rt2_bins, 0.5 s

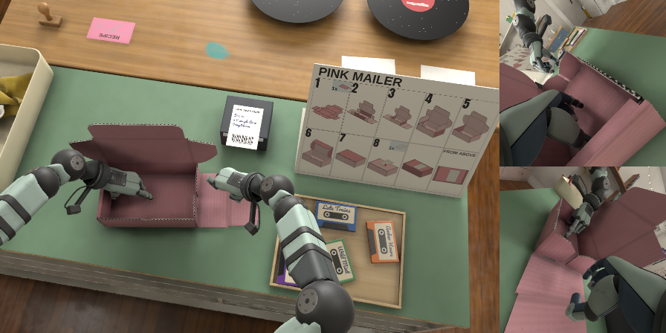R 596 -204 45, 8 17 -98, 49 85 18, 18, tips 14 18 90, 14 61 91, 6 37 63, -8 34 55. L 592 21 13, 0 -1 -100, -2 100 -1, 55, tips 12 9 104, 13 -81 106, 5 -37 62, -8 -33 56. Base. Camera 224 -263 1100, 38 0 -92, 1 -100 1

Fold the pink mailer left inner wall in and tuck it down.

0 124 107 117 146 115 187 195 128 128 128 128 128 128 128 128 128 128 128 128 127 137 128 128 128 128 72 129 130 127 127 126 127 128 128 128 128 128 128 128 128 128
